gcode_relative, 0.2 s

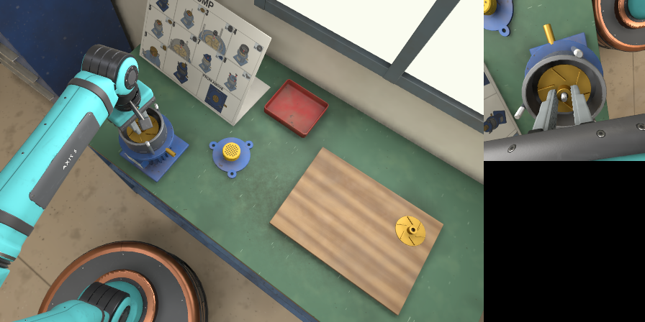R 541 -28 166, 0 0 -100, -92 39 0, 21. Camera 226 -367 922, 36 8 -93, 27 -96 2

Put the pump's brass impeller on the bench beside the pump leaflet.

G91 G1 X0.1 Y0.1 Z19.7 A0.0 B0.0 C0.0 S0.2
